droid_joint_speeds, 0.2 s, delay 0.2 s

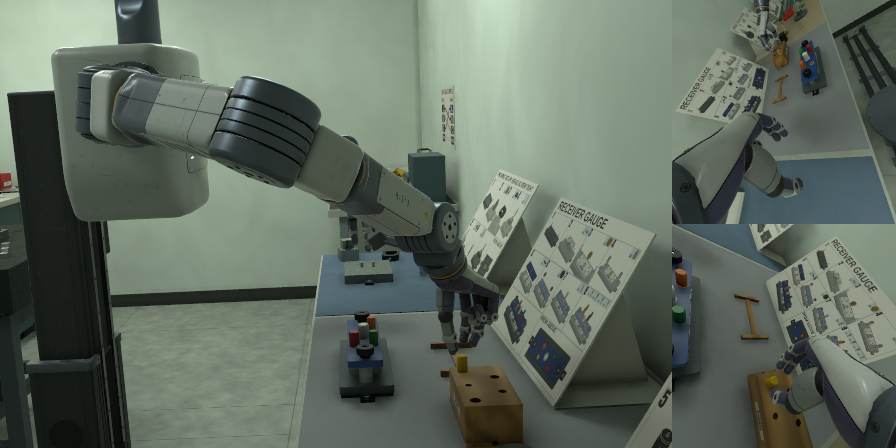R joints 82 49 -112 98 75 -26 7, 548 -163 108, 1 0 -100, 65 76 1, 30, tips 15 24 124, 24 69 125, 6 69 125, -10 40 66, -21 39 59. L joints 77 89 -101 107 119 -46 -66, 410 387 163, 0 0 -100, -43 90 0, 68, tips 15 -5 124, 23 -88 125, 6 -88 125, -10 -40 65, -22 -39 59. Torso joints 839. Base. Camera 394 -1227 475, -3 99 -16, 100 2 -5

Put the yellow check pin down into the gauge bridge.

[0.00, 0.00, 0.00, 0.00, -0.01, 0.00, 0.01, 0.69, 0.000, 0.000, 0.000, 0.000, 0.000, 0.000, 0.000, 0.000, 0.000, 0.000, 0.000, 0.000, 0.000, 0.000, 0.000, 0.00, 0.00, 0.00, 0.00, 0.00, 0.00, -0.01, 0.29, 0.000, 0.000, 0.000, 0.000, 0.000, 0.000, 0.000, 0.000, 0.000, 0.000, 0.000, 0.000, 0.000, 0.000, 0.000, 0.000, 0.000, 0.000, 0.00]
